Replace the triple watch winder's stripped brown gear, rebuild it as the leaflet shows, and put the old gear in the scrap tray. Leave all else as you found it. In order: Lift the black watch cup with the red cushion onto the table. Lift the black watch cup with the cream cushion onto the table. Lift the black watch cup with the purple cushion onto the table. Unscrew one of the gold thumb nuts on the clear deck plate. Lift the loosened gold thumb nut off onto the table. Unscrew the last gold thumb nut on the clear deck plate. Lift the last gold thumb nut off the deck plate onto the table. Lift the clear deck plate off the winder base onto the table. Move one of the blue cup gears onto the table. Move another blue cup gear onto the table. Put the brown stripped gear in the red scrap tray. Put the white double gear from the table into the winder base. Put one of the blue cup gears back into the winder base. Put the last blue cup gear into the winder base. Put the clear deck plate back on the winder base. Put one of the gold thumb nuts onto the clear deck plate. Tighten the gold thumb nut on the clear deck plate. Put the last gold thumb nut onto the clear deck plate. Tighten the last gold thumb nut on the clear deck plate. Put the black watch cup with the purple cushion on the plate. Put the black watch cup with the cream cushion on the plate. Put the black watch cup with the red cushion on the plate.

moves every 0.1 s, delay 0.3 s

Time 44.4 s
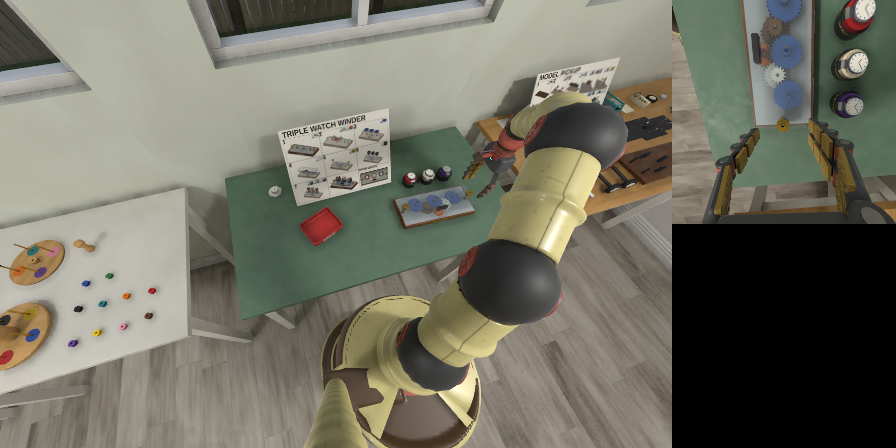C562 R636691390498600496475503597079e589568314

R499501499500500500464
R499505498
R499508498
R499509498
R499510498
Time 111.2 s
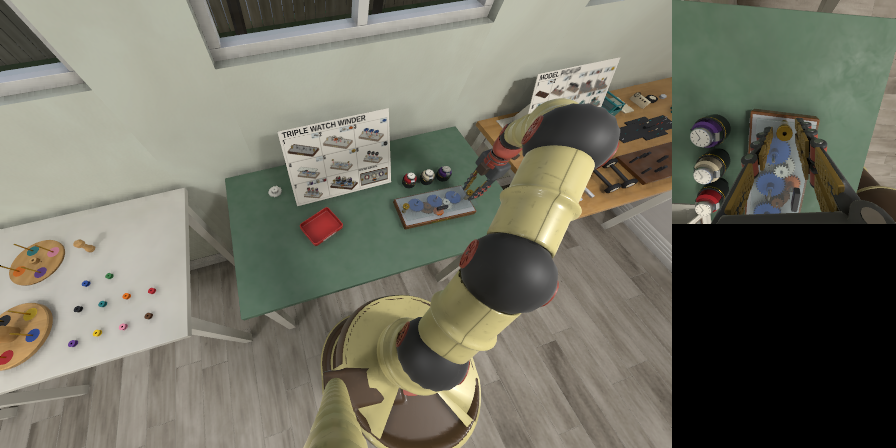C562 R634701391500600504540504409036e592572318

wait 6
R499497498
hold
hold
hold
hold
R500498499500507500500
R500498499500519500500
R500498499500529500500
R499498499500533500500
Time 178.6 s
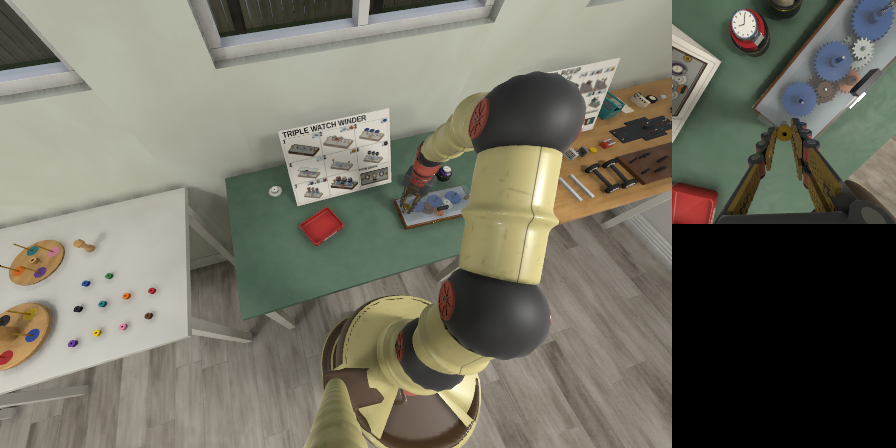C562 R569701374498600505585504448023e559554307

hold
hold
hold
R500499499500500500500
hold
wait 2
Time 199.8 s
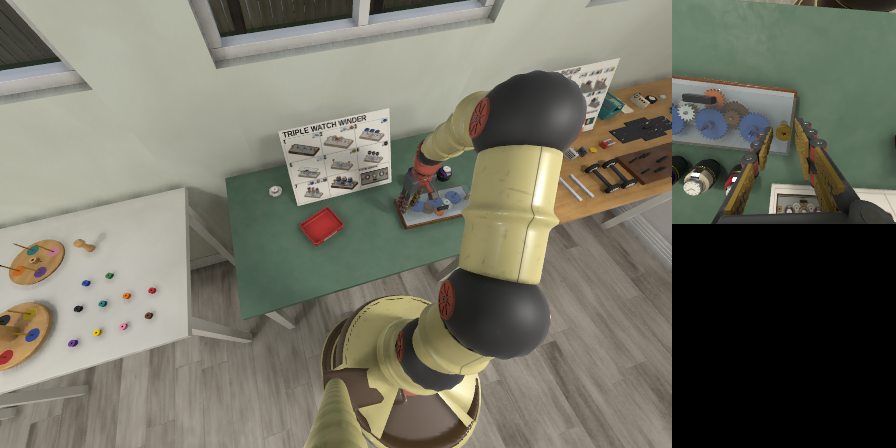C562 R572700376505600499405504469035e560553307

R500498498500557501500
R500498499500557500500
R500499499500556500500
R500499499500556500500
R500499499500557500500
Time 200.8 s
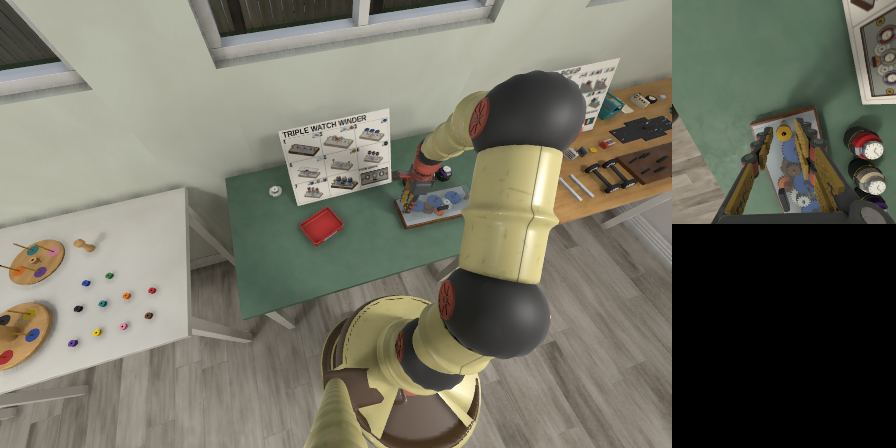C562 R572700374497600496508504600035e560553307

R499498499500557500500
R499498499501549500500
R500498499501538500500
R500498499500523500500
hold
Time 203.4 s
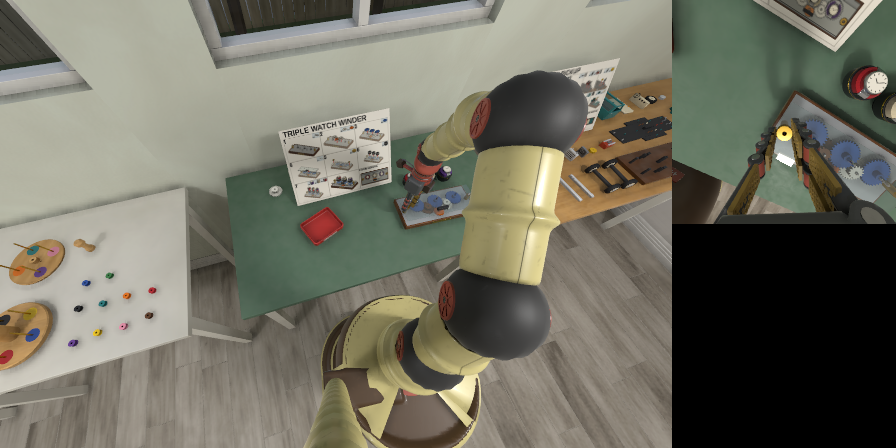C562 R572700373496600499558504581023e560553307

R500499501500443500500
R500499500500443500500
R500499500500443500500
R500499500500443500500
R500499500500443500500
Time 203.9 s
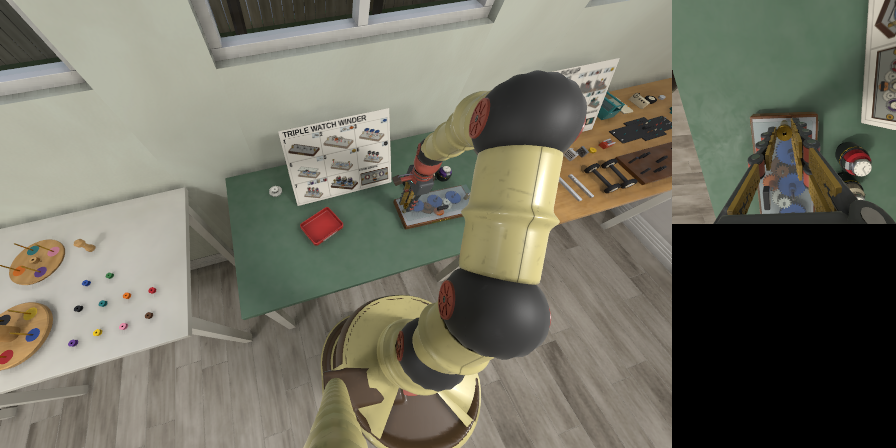C562 R573700374499600496465504594023e559553308

R500499500501443500500
R500498500501443500500
R499498500500444500500
R499498500500444499500
R499498500501443500500
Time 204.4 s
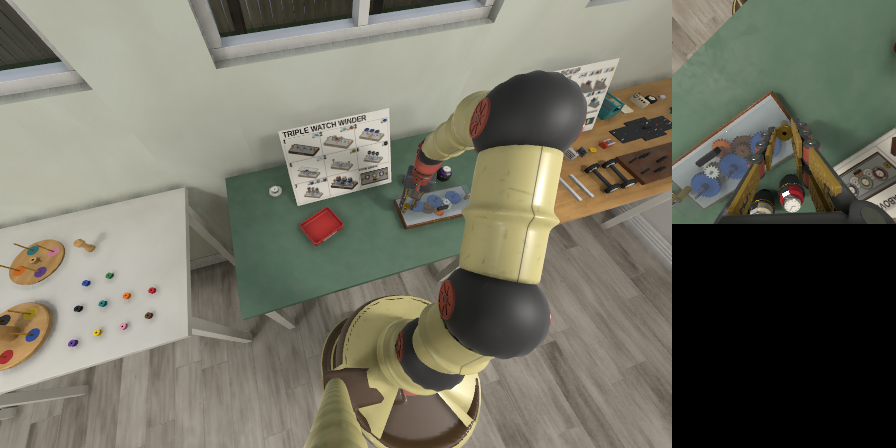C562 R573700376503600497403504522023e560553307

R499498500501443500500
R499499499500443500500
R499499499500443500500
R499499499500443500500
R499498498500443500500
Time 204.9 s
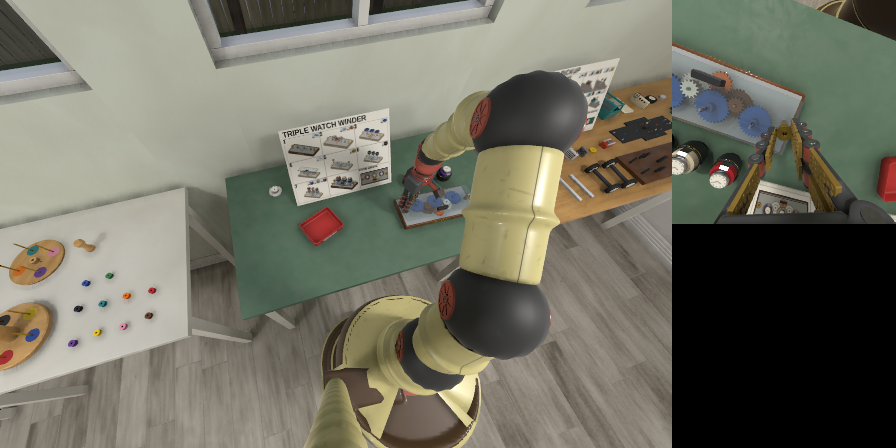C562 R572699377504600501428504431023e559553307

R499498498500443500500
R500498498500444500500
R500498498500444500500
R500498498500447500500
R500498499500456500500
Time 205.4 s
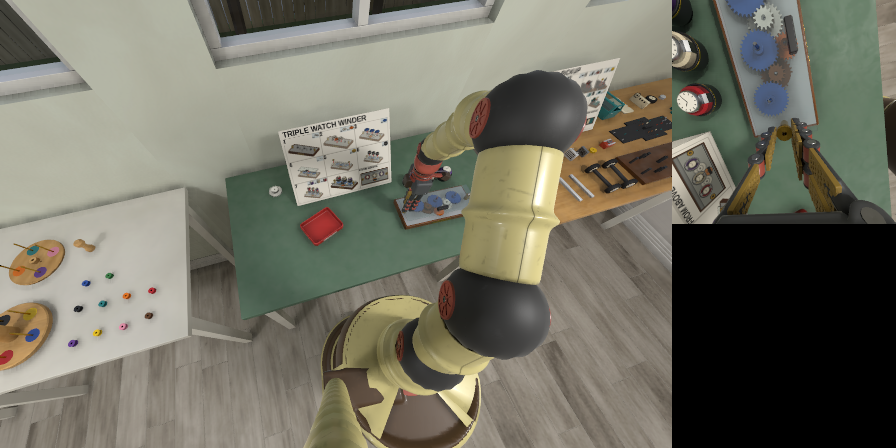C562 R570699376502600504518504402023e559553307

R500498499500469500500
R500498499500484500500
hold
R500498499501499500500
hold
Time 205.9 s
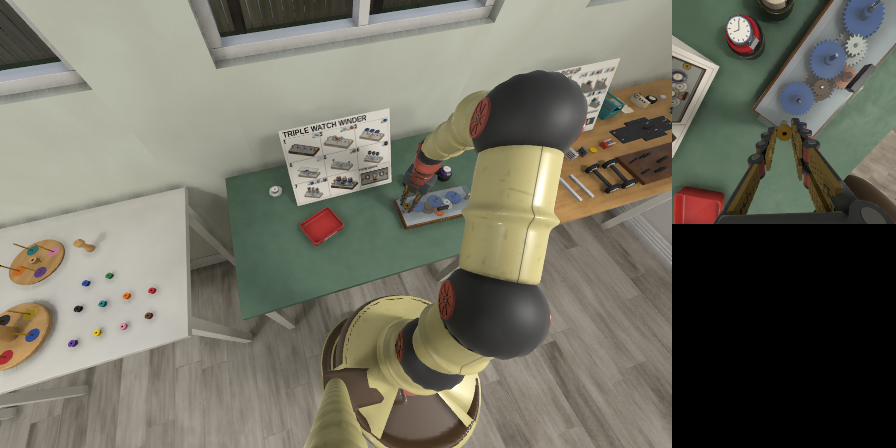C562 R570699375498600504583504445023e560553307

hold
R500498499500500500514
R500498499500500500512
hold
hold
hold
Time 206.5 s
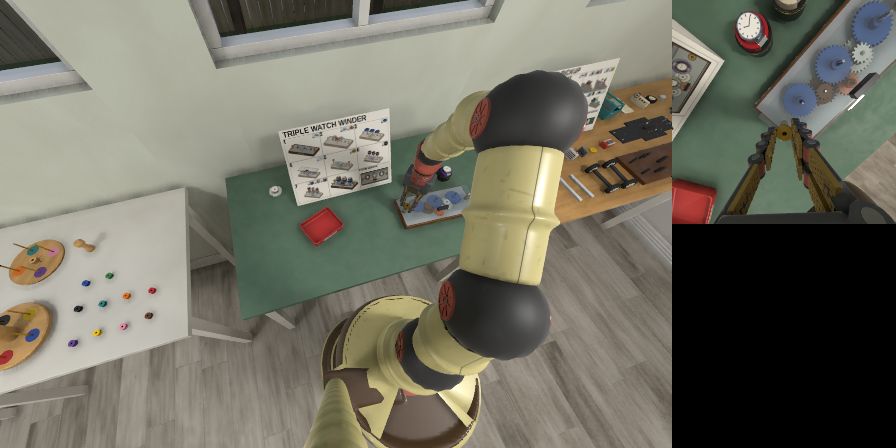C562 R570699375498600504586504449023e559553307

hold
hold
hold
hold
R500498499500508500500
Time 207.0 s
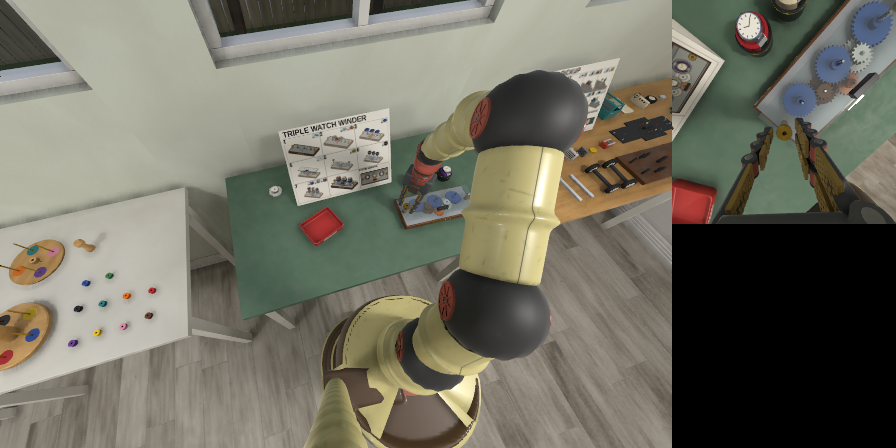C562 R570699375498600505586504449035e559553307

R500499499500519500500
R500499499500534500500
R500499499500547500500
R500498499500554500500
R500497499500556500500
R500497499500557500500
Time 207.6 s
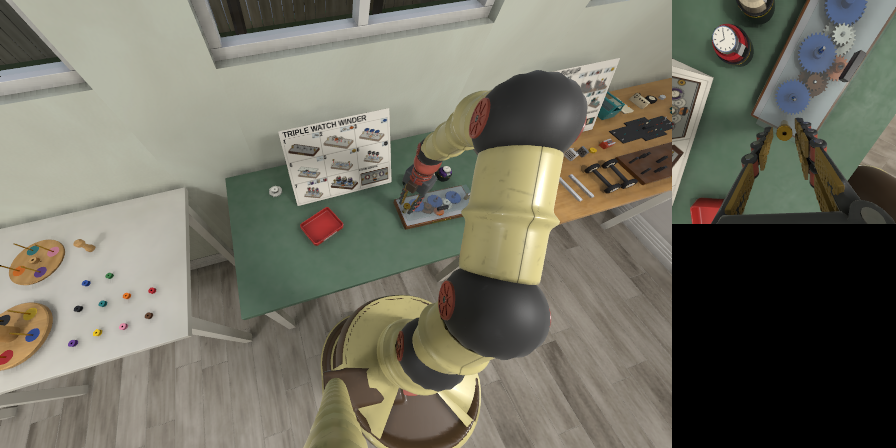C562 R570699375500600505565504424035e559553307

R500498499500557500500
R500499499501557500500
R501499499501556500500
R500498498500556500500
R500498498500557501500
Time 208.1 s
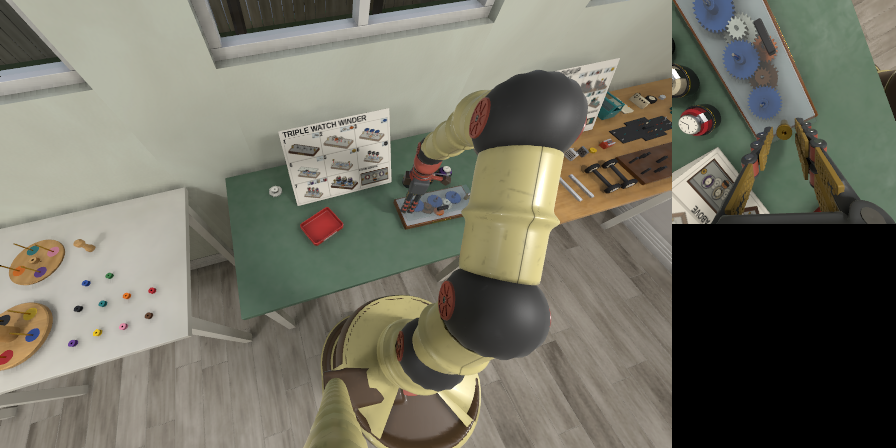C562 R571699376504600503473504404035e559553307

R500499499500557501500
R500499500500557500500
R500499500500556500500
R499499499500556500500
R500499498500557500500
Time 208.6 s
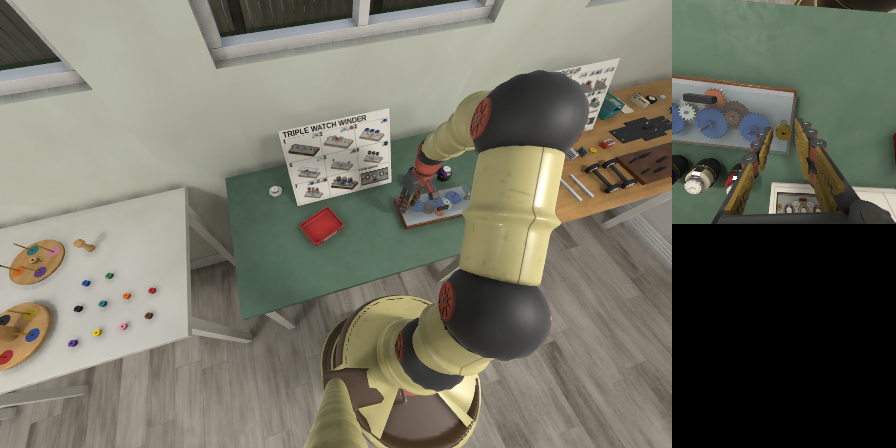C562 R572699376504600499405504469035e560553307

R500499499500557500500
R500499499500557500500
R499498499500556500500
R500498499501556500500
R500498499501557500500
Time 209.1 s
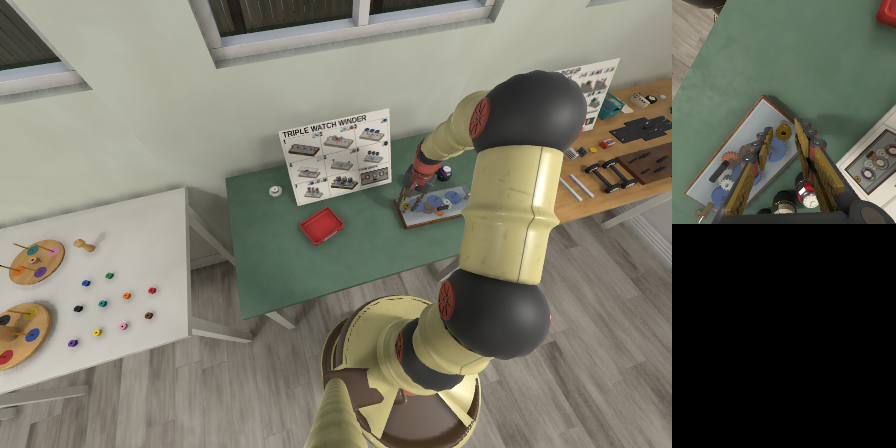C562 R573699375502600496422504562035e559553307

R500498498500557501500
R500498499500557501500
R500498500500557500500
R500498499500556500500
R500498499500556500500
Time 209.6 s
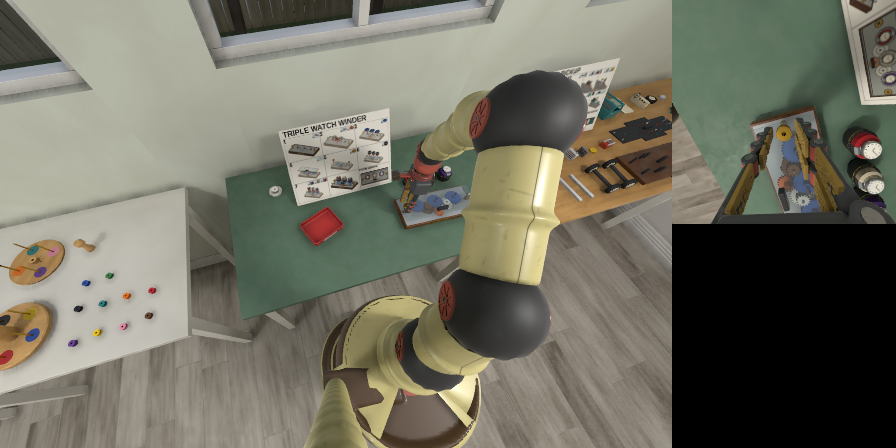C562 R572699374497600496508504600035e559553307

R500499498501556500500
R500499499500549500500
R500499499500538500500
R500498500500523500500
hold
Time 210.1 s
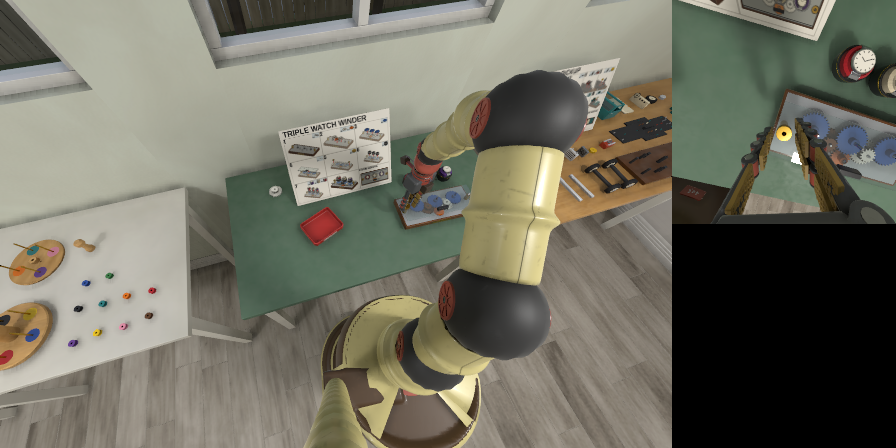C562 R571699373495600501587504549035e559553307

R500498499500502500500
hold
hold
R500499499500500500484
hold
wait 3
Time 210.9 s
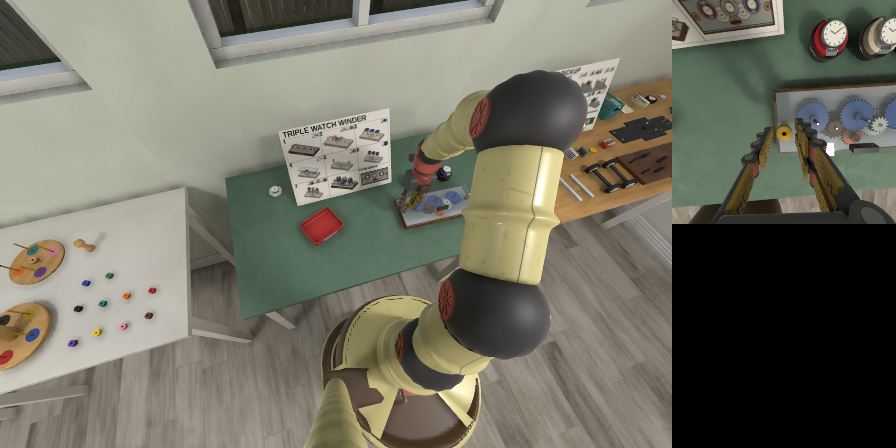C562 R570699374496600501597504523035e560553307

hold
hold
hold
R500498499501497500494
R500498499501487500500
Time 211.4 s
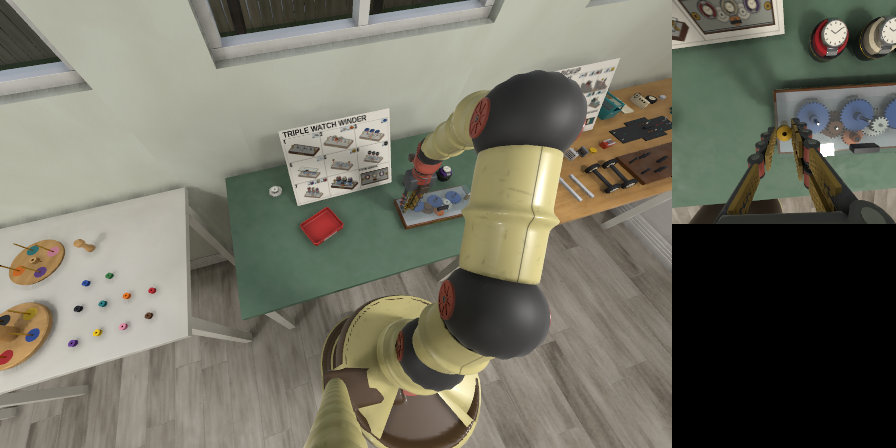C562 R570699374496600501597504523024e560553307

R500498499500474500500
R500498498500459499500
R500498498500449499500
R500498499500444500500
R500498499500443500500
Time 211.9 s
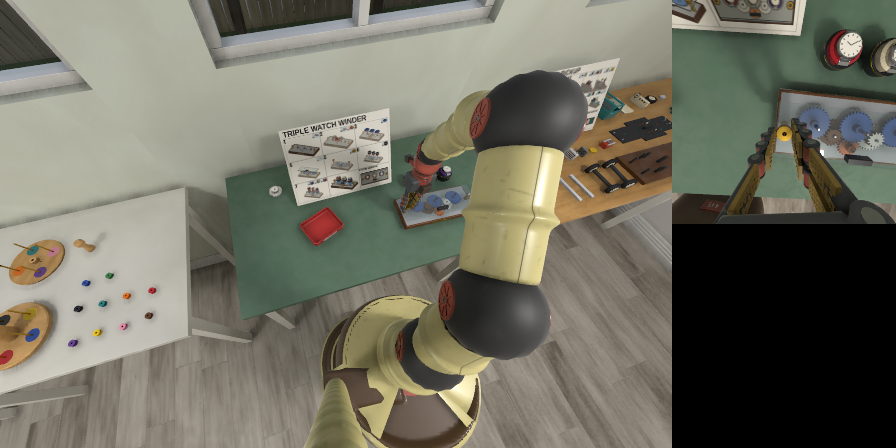C562 R571699374495600501589504546023e560553307

R501499499500443500500
R501499499500444500500
R500499499500444500500
R500499500500443500500
R500499500500443500500
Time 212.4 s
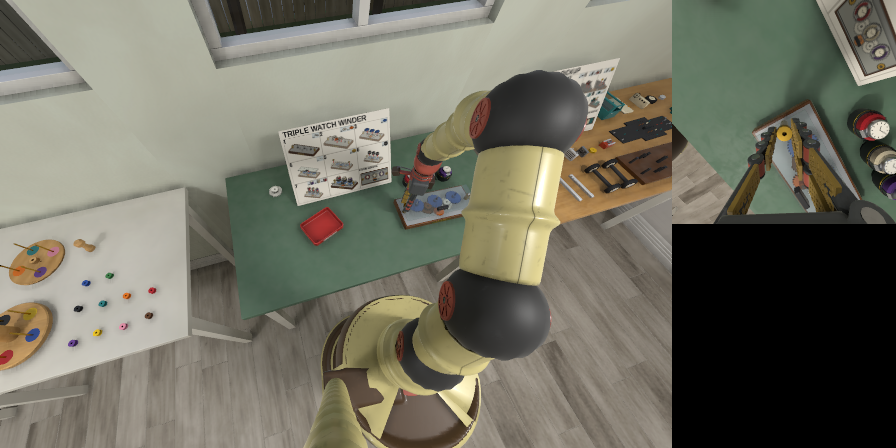C562 R572699374497600497513504599023e560553307

R500499500500443500500
R500498500500443499500
R500498500500443499500
R500498500500444500500
R500498500500444500500
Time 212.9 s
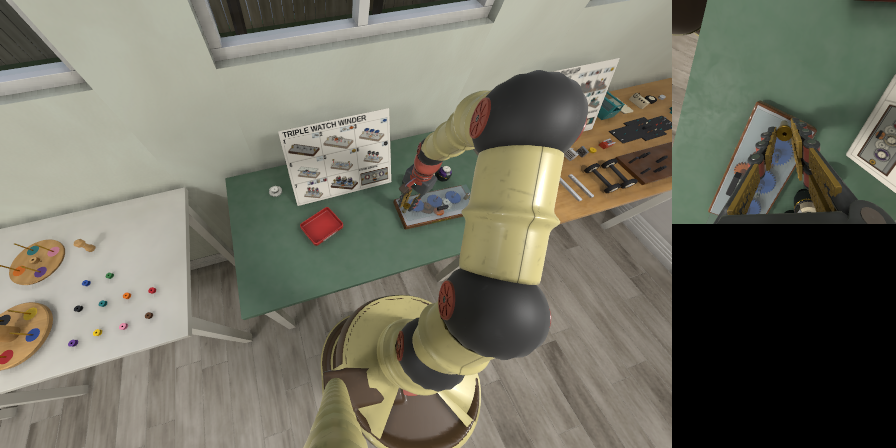C562 R573699375501600496425504566023e559553307

R499498500500443500500
R499498500501443500500
R498498500501443500500
R498498500500443500500
R498498499500443500500
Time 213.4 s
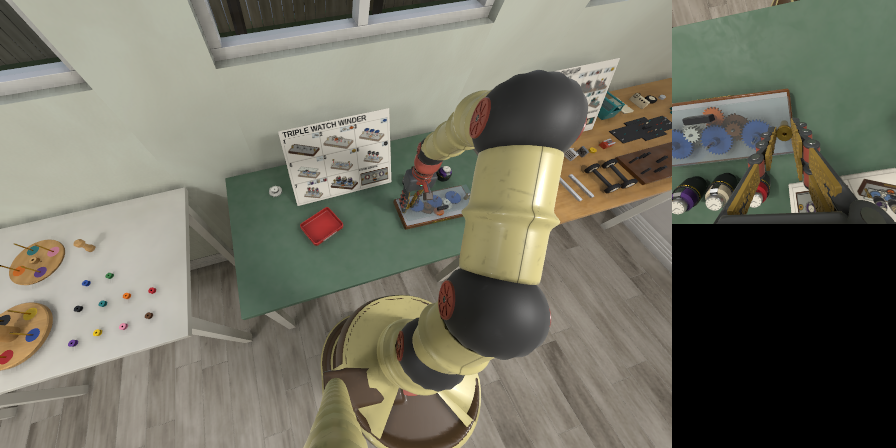C562 R572699376504600498404504473023e559553307

R498498499500444500500
R498498499500444500500
R499498499500443500500
R499499499500443500500
R499499498500443500500
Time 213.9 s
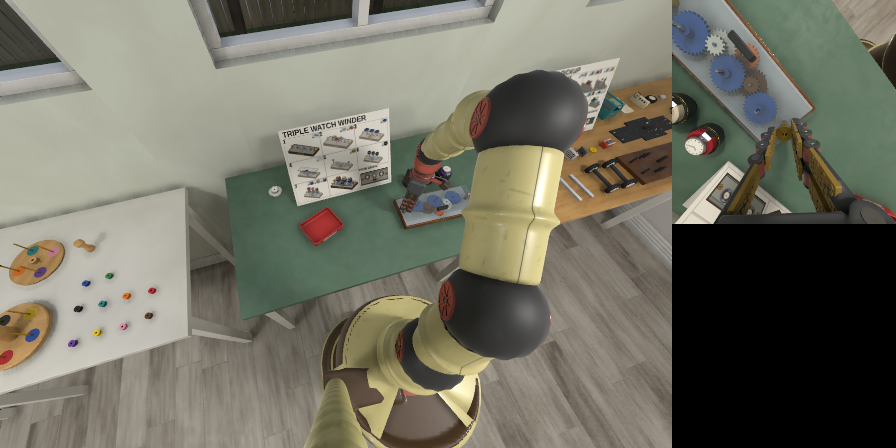C562 R571699376504600503468504405023e559553307

R499498498500443500500
R499498498500447500500
R499498498500457500500
R499498498500469500500
R500498498500484500500
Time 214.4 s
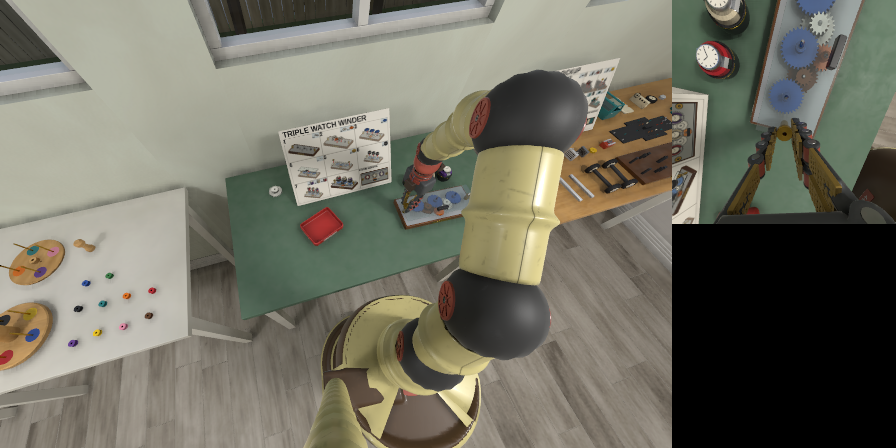C562 R570699375500600505562504422023e559553307

hold
hold
R500498498499500500500
R499498498
R499497498
R499497498
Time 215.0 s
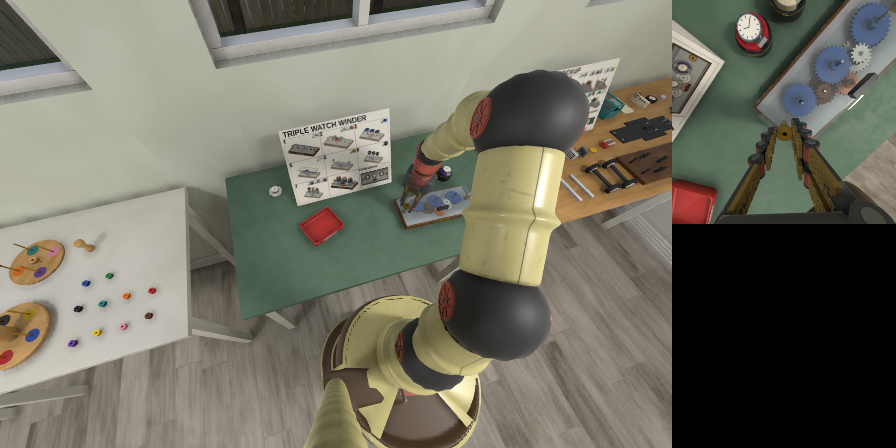C562 R570699375499600505586504449023e559553306

R500496498
R500498499500500500500
hold
hold
hold
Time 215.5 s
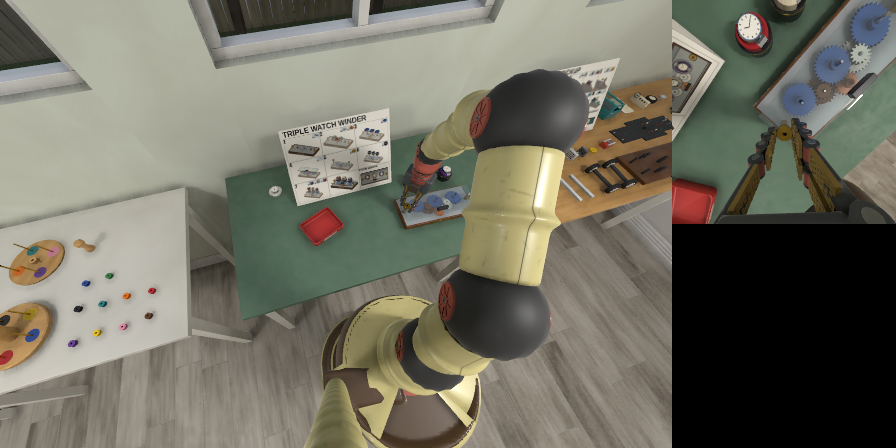C562 R570699374499600504586503449023e559552306

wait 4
R500497499
R500496499
R500494499
R500494499
R500494499
hold
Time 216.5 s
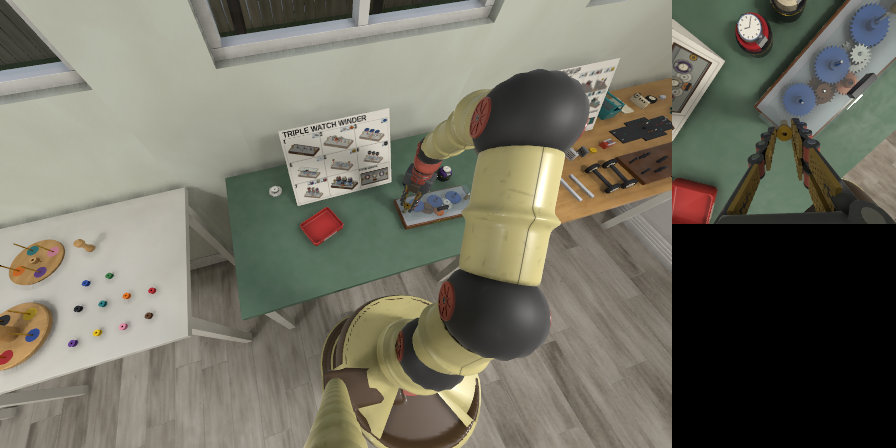C562 R570698375499600504586503449023e559552306

R499497499
hold
R500498499
hold
hold
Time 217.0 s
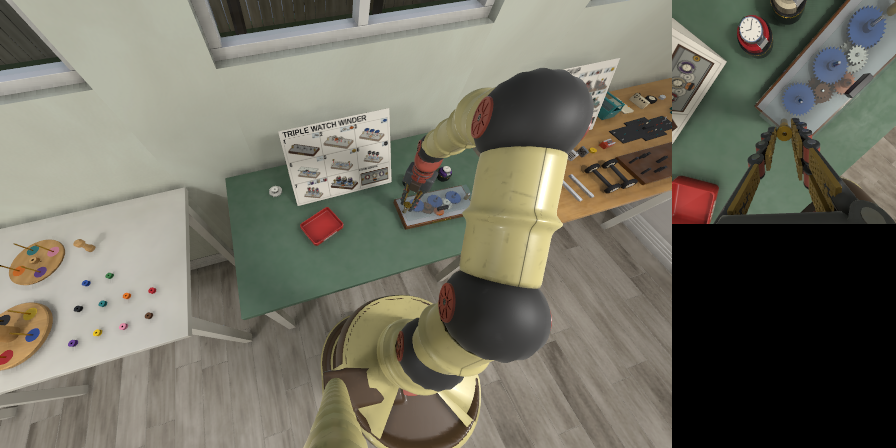C562 R570697375499600504586503449023e559552306

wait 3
R500496499500501501500
R499494498500503501500
R496494497500508500500
R491496496500513500500
R488497495500517500500
R487498495500518500500
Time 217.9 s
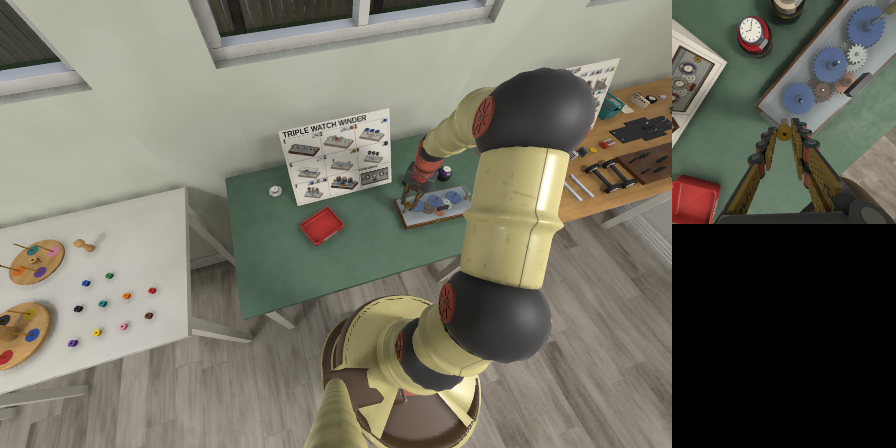C562 R570696375498600504585504448023e559551305

R487499494500518500500
R487499494500518500500
R486499495500519500500
R485498495500519501500
R485498495500519501500
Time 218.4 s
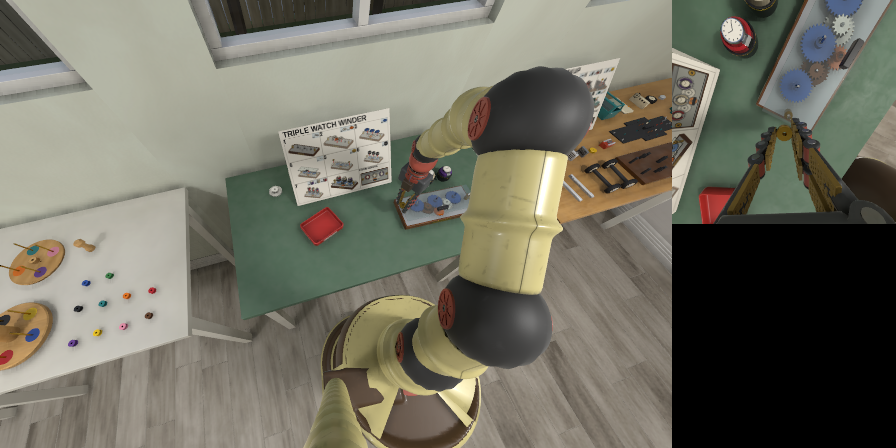C562 R564695373500600504568504427023e557550303

R486499494500518501500
R487500494500518500500
R488503495500517500500
R490510498500512500500
R494520498
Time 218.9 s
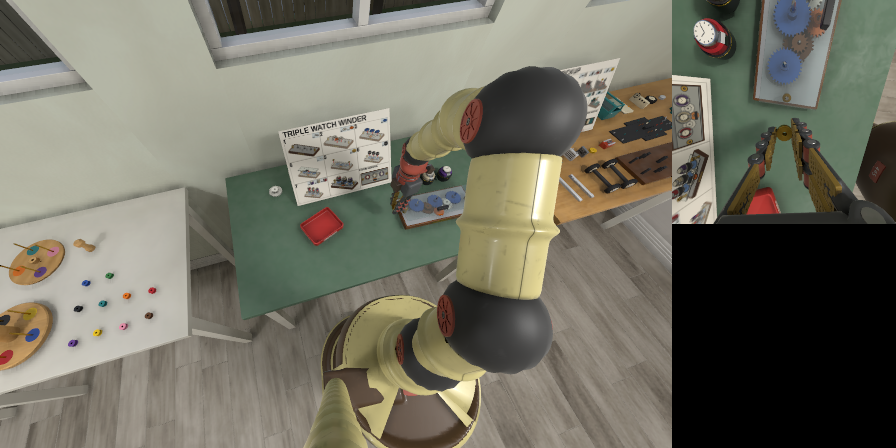C562 R557695371501600504541504409023e553549302

R498527499
R500529499
R501526499
R501521498501501500500
R501514498
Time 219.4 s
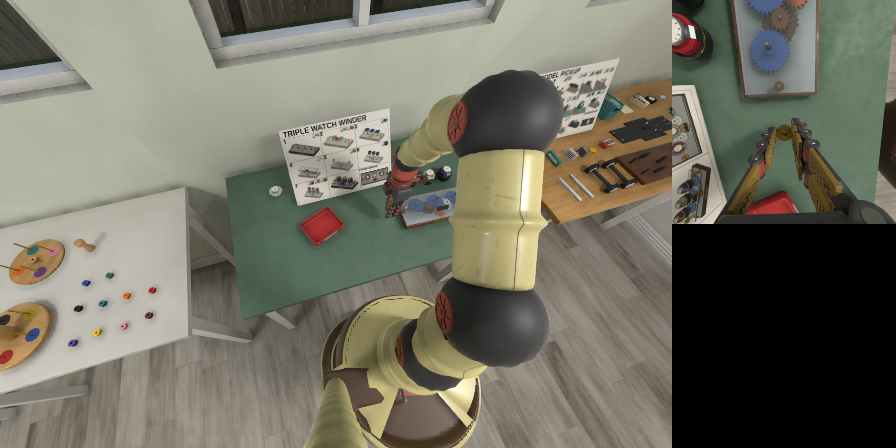C562 R553703371501600504525503403023e552553306

R501507498
R501502499
hold
hold
hold
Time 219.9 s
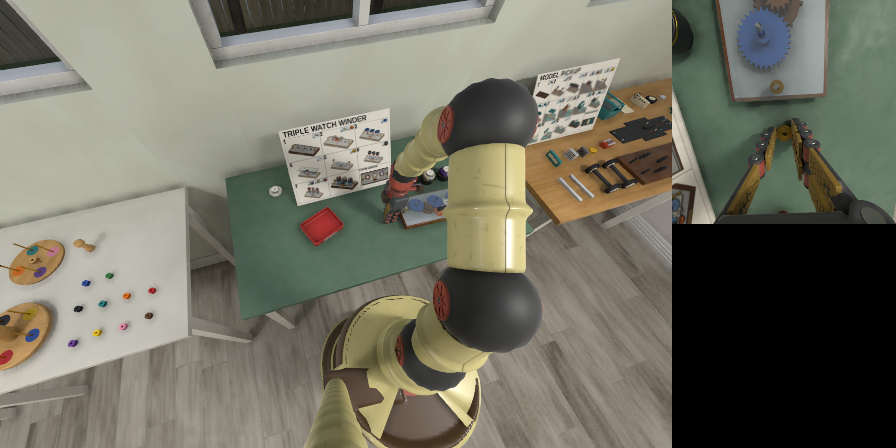C562 R553713370501600504524504403023e552558312

R500499499
hold
R500500499
R501501499
R501501499
R501501499
R500500498
R500498499
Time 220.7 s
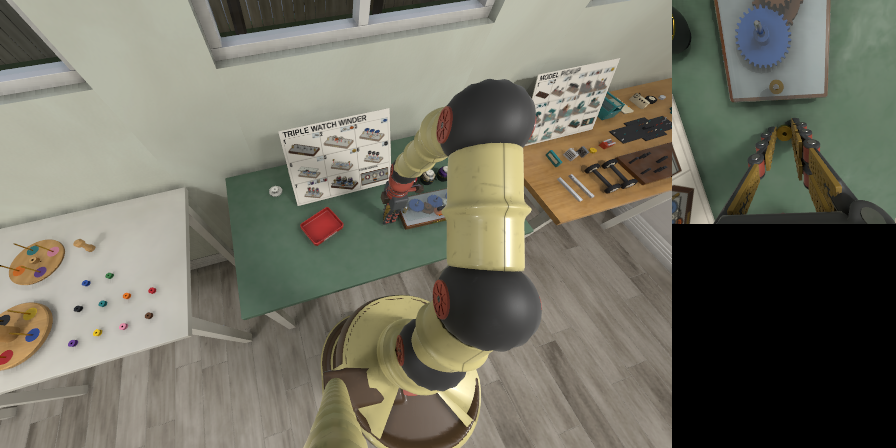C562 R553714370501600504524504403023e552559313

hold
hold
R501499499
hold
hold
R500498498500500500515
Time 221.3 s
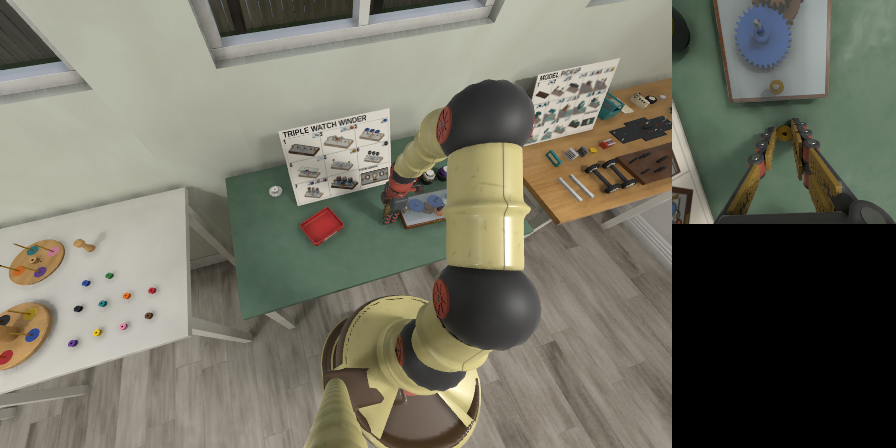C562 R553714370501600504524504403023e552559313

R500498498500500500514
hold
hold
hold
hold
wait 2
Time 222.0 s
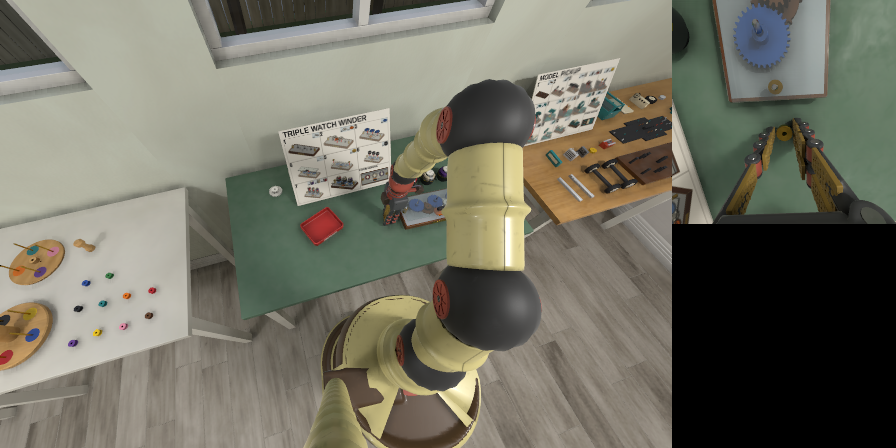C562 R553714370501600504524504403033e552559313

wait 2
R500495499
R501490499
R500482499
R500475498
R499466500
R500462501
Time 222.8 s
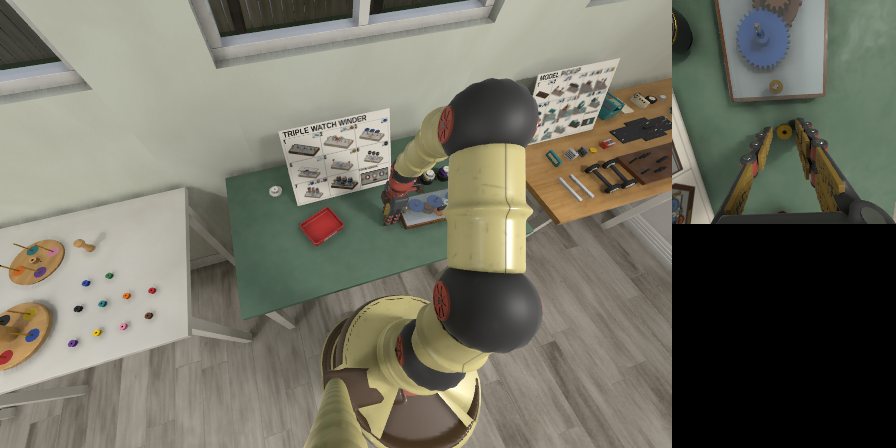C562 R553712370501600504524504403037e552558312

R503461503
R509465502
R523476501
R536487501
R544494501
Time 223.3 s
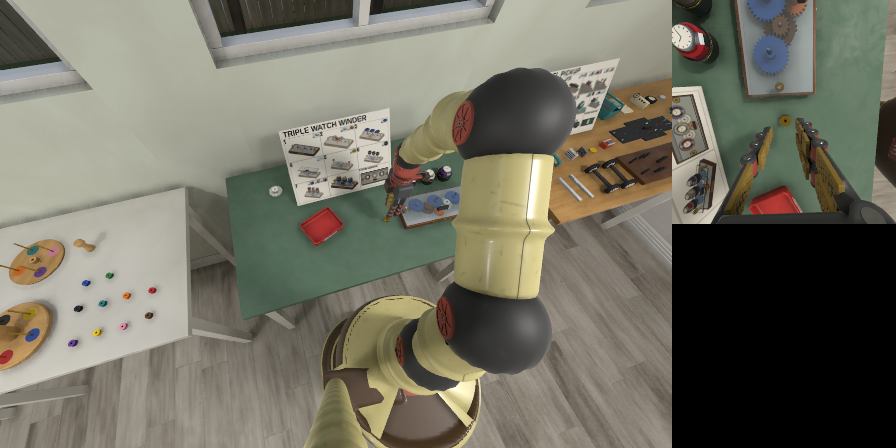C562 R554696371502600505524504403037e552550303

R545496503
R545496503
R544497503
R545497504
R545497504
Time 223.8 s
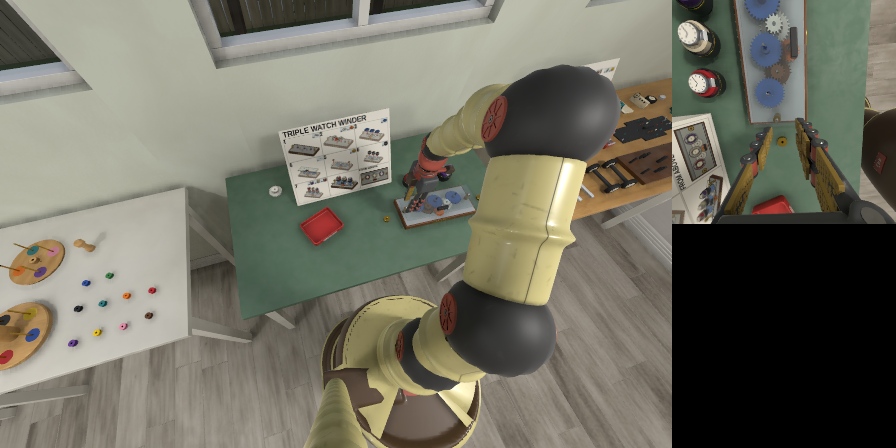C562 R572690372501600504524504403037e558548300

R545496504
R542497504
R537500503
R530505501
R519511499
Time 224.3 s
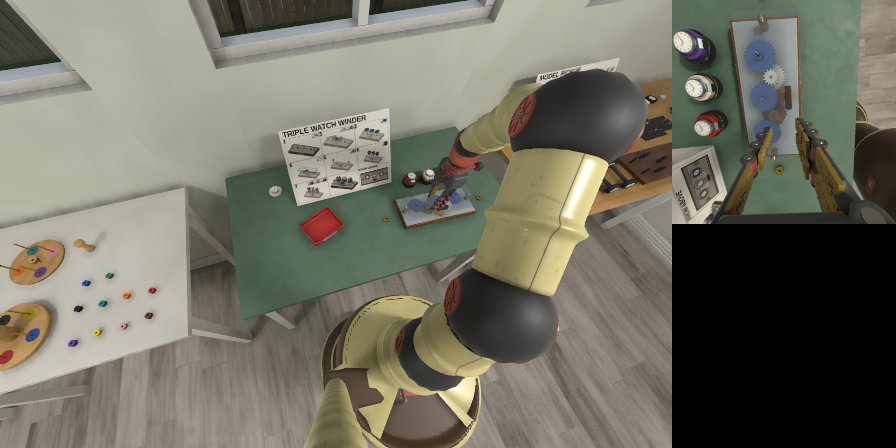C562 R594690374501600504524504403037e568550302

R509516499
R501517499
R499516499
R498512498
R498507498
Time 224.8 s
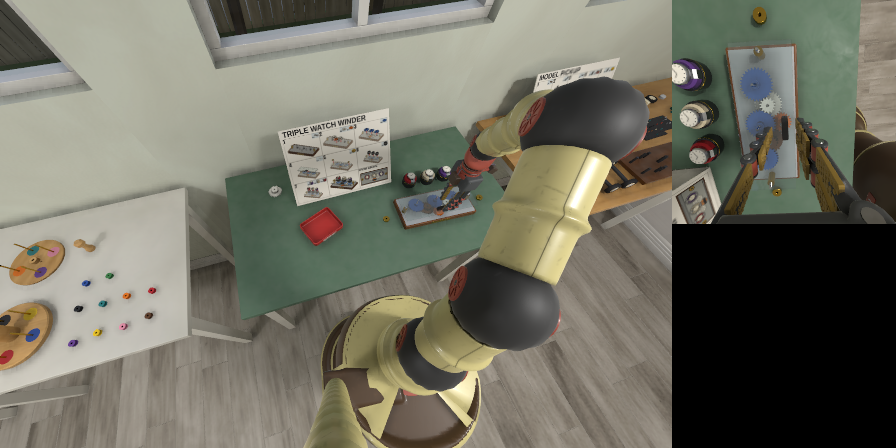C562 R605695375501600504524504403037e575554306

hold
hold
R499498499
hold
hold
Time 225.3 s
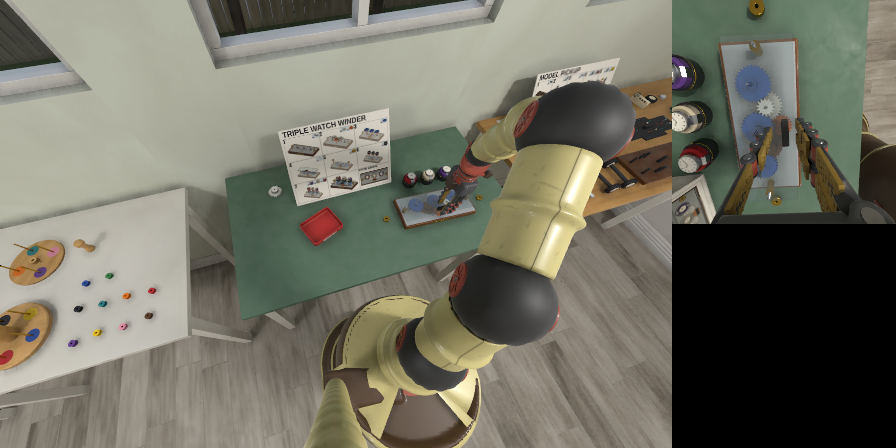C562 R605700375501600504524504403037e576557308

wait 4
R498499498500499500470
R498500497
hold
hold
R499498499
hold
hold
